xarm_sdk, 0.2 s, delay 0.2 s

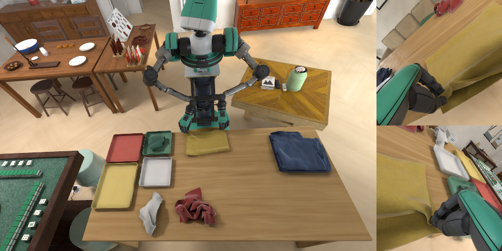R 497 -138 30, 10 -7 -99, 82 -56 12, 0, tips 16 44 124, 22 48 125, 4 52 127, -13 47 122, -28 49 110. L 479 110 30, 11 0 -99, -99 -7 -11, 2, tips 15 -37 125, 18 -55 127, 4 -55 126, -13 -47 122, -28 -49 109. Base. Camera 1280 -20 1108, -61 -8 -79, -1 100 -9
right.set_servo_cartesian([497.3, -137.6, 29.7, 173.3, 0.1, 55.9])
right.set_gripper_position(0)
right.move_thumb(16.1, 44.1, 124.0)
right.move_index(22.2, 47.8, 124.6)
right.move_middle(3.9, 52.4, 127.4)
right.move_ring(-12.7, 46.9, 121.7)
right.move_little(-28.1, 49.1, 109.5)
left.set_servo_cartesian([479.5, 109.7, 30.4, -173.6, -0.2, -86.1])
left.set_gripper_position(19)
left.move_thumb(14.6, -37.5, 125.0)
left.move_index(18.0, -54.7, 126.5)
left.move_middle(4.3, -54.5, 126.4)
left.move_ring(-12.9, -47.1, 122.2)
left.move_little(-27.9, -49.4, 109.3)
base.move(0.0, 0.0, 0.0)

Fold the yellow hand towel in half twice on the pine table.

right.set_servo_cartesian([485.2, -140.2, 25.6, 172.3, 0.2, 59.2])
right.move_thumb(17.7, 65.2, 114.6)
right.move_index(20.0, 37.9, 119.8)
right.move_middle(4.8, 41.5, 121.7)
right.move_ring(-12.7, 46.8, 121.7)
right.move_little(-28.0, 49.1, 109.5)
left.set_servo_cartesian([473.1, 110.1, 27.2, -172.6, 0.2, -86.1])
left.set_gripper_position(0)
left.move_thumb(17.9, -64.5, 113.9)
left.move_index(19.4, -36.2, 119.2)
left.move_middle(4.6, -46.3, 122.6)
left.move_ring(-12.7, -47.2, 121.9)
left.move_little(-27.8, -50.1, 109.3)
base.move(-0.2, 0.0, 0.0)
